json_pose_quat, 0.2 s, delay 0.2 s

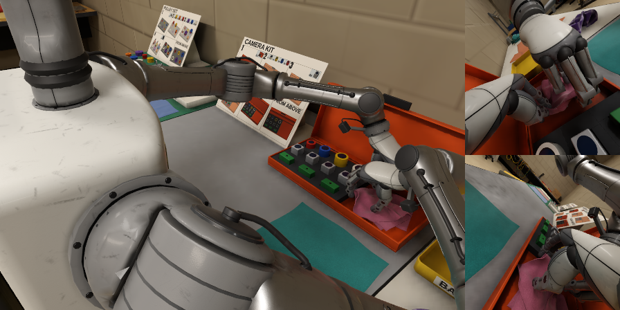R 639 -51 40, 14 19 -97, -7 98 19, 44, tips 14 21 134, 25 81 135, 7 81 135, -11 44 71. L 725 -39 34, 0 0 -100, -6 100 0, 0, tips 18 -48 133, 29 -59 137, 5 -38 127, -11 -47 60. Base. Camera 32 -382 585, 45 70 -56, 84 -54 0
{"right": {"position": [0.639, -0.051, 0.040], "rotation": [0.074, -0.027, 0.992, 0.096], "gripper": 0.044, "thumb": [0.014, 0.021, 0.134], "index": [0.025, 0.081, 0.135], "middle": [0.007, 0.081, 0.135], "ring": [-0.011, 0.044, 0.071]}, "left": {"position": [0.725, -0.039, 0.034], "rotation": [0.002, -0.032, 0.999, 0.001], "gripper": 0.000, "thumb": [0.018, -0.048, 0.133], "index": [0.029, -0.059, 0.137], "middle": [0.005, -0.038, 0.127], "ring": [-0.011, -0.047, 0.060]}, "base": [0.000, 0.000, 0.000]}

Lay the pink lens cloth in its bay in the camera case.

{"right": {"position": [0.638, -0.050, 0.039], "rotation": [0.081, -0.025, 0.991, 0.108], "thumb": [0.014, 0.020, 0.134]}, "left": {"position": [0.725, -0.039, 0.033], "rotation": [0.002, -0.032, 0.999, 0.002], "thumb": [0.022, -0.082, 0.113], "index": [0.019, -0.032, 0.125], "middle": [0.005, -0.036, 0.125]}}
